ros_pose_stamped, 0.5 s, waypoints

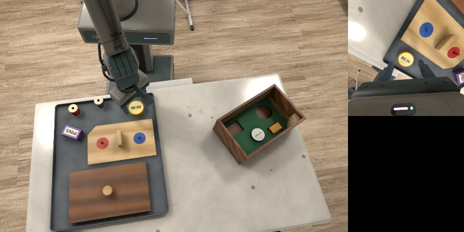R 444 97 63, 0 0 -100, 75 -66 0, 68. Camera 781 224 772, -38 0 -92, -2 100 1
pose: {position: {x: 0.4437, y: 0.0970, z: 0.0626}, orientation: {x: -0.910, y: -0.414, z: -0.002, w: 0.001}}
gripper: {position: 0.0680}

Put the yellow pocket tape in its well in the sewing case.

pose: {position: {x: 0.4417, y: 0.0974, z: 0.0279}, orientation: {x: -0.910, y: -0.414, z: -0.001, w: 0.001}}
